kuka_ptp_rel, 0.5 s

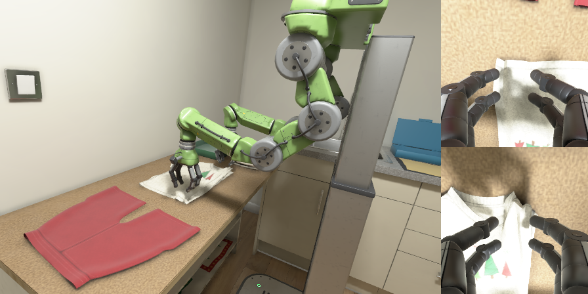R joints -6 -35 75 61 136 125 -40, 425 -164 66, 1 0 -100, -100 -3 -1, 40, tips 18 -28 146, 18 28 147, -18 28 147, -18 -27 146. L joints -1 -28 61 73 130 134 -49, 427 193 65, 0 0 -100, 100 -1 0, 40, tips 19 28 146, 18 -28 147, -18 -28 147, -18 28 147. Torso joints 751. Base. Camera -44 867 466, 43 -86 -28, -88 -47 10

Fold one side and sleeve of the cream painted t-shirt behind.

R: PTP_REL {A1 0.45, A2 15.53, A3 -4.93, A4 -11.58, A5 1.17, A6 -1.78, A7 -6.43}
R: GRIP(43.0)
R: SET_index({index_x 0.0, index_y 1.5, index_z -0.7})
R: SET_middle({middle_x 0.0, middle_y 2.0, middle_z -0.2})
R: SET_ring({ring_x 0.0, ring_y -1.8, ring_z -0.1})
L: PTP_REL {A1 0.21, A2 14.93, A3 -5.27, A4 -10.92, A5 1.56, A6 -2.31, A7 1.35}
L: GRIP(40.1)
